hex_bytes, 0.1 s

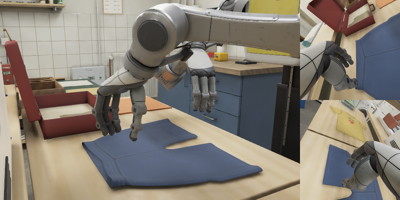R 141 181 712, 0 100 1, 5 1 -100, 41, tips 14 22 134, 25 79 135, 6 79 135, -11 80 131. L -56 196 550, -1 100 1, 76 1 -65, 41, tips 14 -22 134, 25 -79 135, 6 -80 135, -11 -80 131. Base. Camera 311, 0 23 97, 100 1 0

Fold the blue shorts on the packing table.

85D8C88277FF7FD7819C38008008008008008008008008008008008007E481084980F7F58589B7800800800800800800800800800800800800800800800
